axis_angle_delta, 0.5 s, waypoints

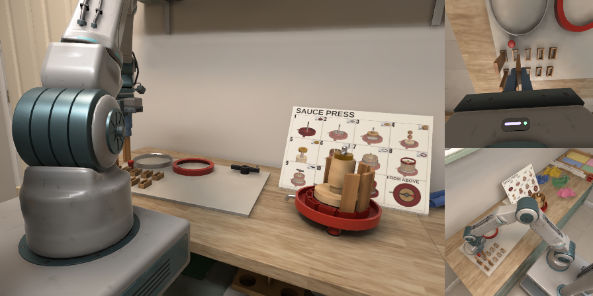R 493 323 159, 0 0 -100, 11 -99 0, 9. Base. Camera -193 -337 344, 89 38 -24, 41 -91 4

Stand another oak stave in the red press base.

position: 2.3 -15.6 5.8; rotation: -0.01 0.02 1.00 15.9; gripper: 0.0
base: 0.0 0.0 0.0
